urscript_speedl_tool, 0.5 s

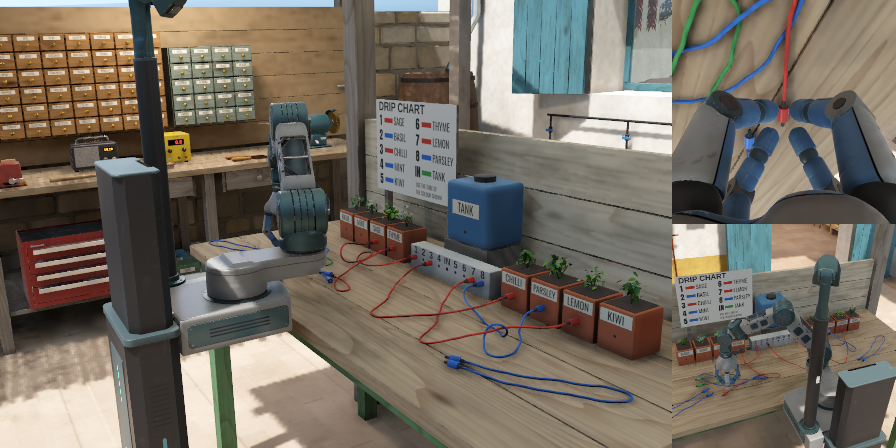R -172 550 1987, 0 100 0, -97 0 -25, 22, tips 0 -21 157, 21 0 158, 0 21 158, -21 0 157. Base. Camera 1466, -1 24 97, 100 3 0

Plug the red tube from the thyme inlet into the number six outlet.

speedl(in_tool([0.013, -0.017, 0.107, 0.00, 0.00, 0.06]), a=5)
rq_move(220)
set_thumb([0.000, 0.000, 0.000])
set_index([0.000, 0.000, 0.000])
set_middle([0.000, 0.000, 0.000])
set_ring([0.000, 0.000, 0.000])
set_base([0.000, 0.000, 0.000])
